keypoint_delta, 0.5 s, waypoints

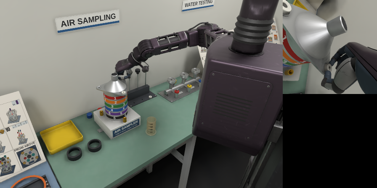R -86 491 895, -10 94 34, -99 -5 -14, 6, tips 14 25 90, 15 51 92, 6 37 56, -8 35 50, -18 34 45. Base. Camera 1487, 1 54 84, 100 -1 0

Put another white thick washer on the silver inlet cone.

R500497500507501501492501499t500494501i499506500m500500501r500500501l500500500
